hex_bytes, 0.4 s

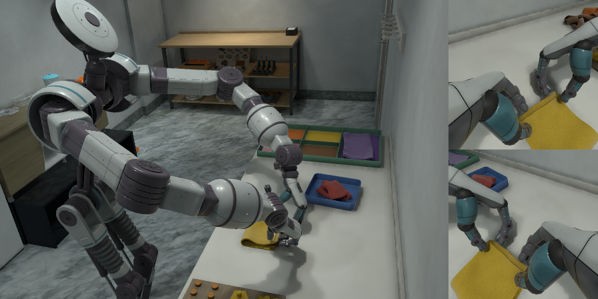R 121 975 1183, -37 82 44, 92 38 6, 25, tips 21 35 153, 30 81 154, 6 81 154. L 152 976 1284, -55 82 -17, -74 -38 55, 26, tips 21 -35 153, 30 -82 155, 6 -81 155. Base. Camera 1024, -3 45 89, 100 7 0

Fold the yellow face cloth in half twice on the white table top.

7EC890743800800800C958008008008008008008008008007F277C740800800800C8B800800800800800800800800800800800800
